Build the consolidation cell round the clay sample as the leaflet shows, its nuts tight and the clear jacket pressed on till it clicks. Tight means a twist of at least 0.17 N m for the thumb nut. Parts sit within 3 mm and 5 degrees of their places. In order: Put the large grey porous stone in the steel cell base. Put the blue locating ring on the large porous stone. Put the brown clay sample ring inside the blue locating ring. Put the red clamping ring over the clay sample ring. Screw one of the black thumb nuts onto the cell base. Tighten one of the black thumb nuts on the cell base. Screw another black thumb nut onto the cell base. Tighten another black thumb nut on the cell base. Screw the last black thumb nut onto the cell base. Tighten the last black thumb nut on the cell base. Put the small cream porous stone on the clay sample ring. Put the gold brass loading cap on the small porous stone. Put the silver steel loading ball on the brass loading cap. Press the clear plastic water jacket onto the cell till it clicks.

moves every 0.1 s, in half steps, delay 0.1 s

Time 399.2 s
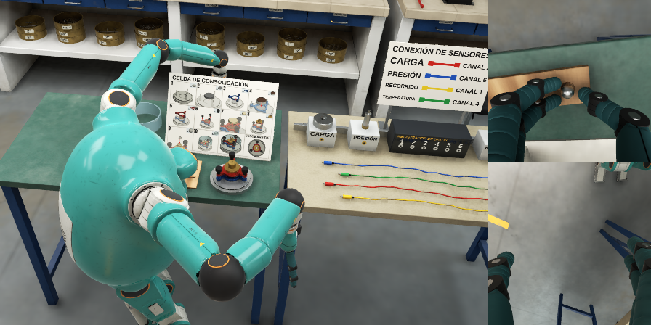C541 R539771460500600500457500590126t500425646i512574647m488574647e500703397 L486805690498600500597502477017t500517646i512483647m488484647e431718649

Lt500495500i500506500m500506500
Lt500495500i500506500m500506500
Lt500500499i500501500m500506500
L500502500t500497499i500503499m500502499
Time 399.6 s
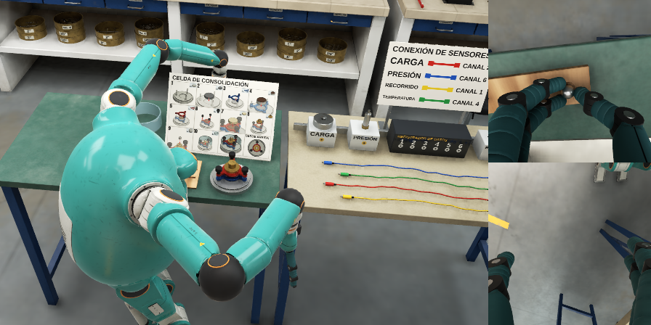C541 R539771460500600500457500590126t500425646i512574647m488574647e500703397 L486805690498600500597502477008t500514646i512488648m488490647e431718649

Lt500494498i500505498m500503498
Lt500493498i500505498
hold
hold
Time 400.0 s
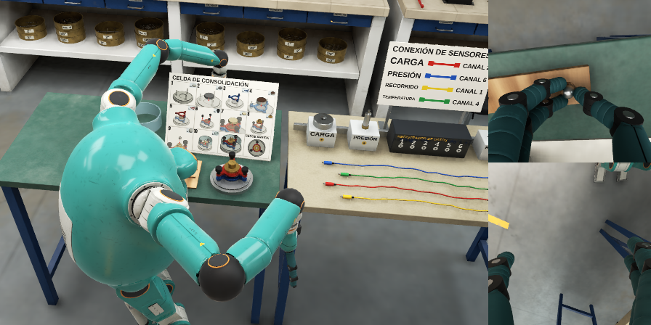C541 R539771460500600500457500590126t500425646i512574647m488574647e500703397 L486805690498600500597502477006t500513646i512488647m488491647e431718649

hold
R500496500 L500500500
hold
L500498500
L500496500
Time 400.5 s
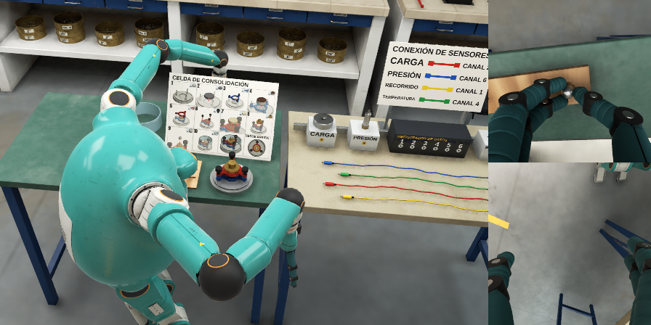C541 R539771460500600500457500590126t500425646i512574647m488574647e500703397 L486805690498600500597502477006t500513646i512488647m488491647e431718649

L500494500
hold
hold
hold
